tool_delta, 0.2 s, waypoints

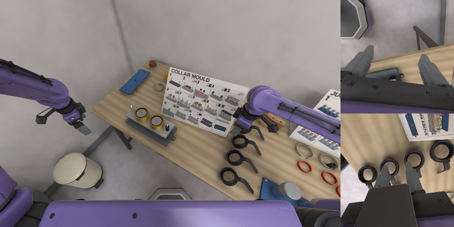R 301 531 289, 0 100 1, 64 -1 77, 34. L -399 530 315, 1 100 0, -56 0 83, 92. Base. Head 0 55. Camera 1514, 0 82 58, 100 0 0

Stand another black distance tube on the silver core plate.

R500505502501500500500 L495502502500501500500 B538499456
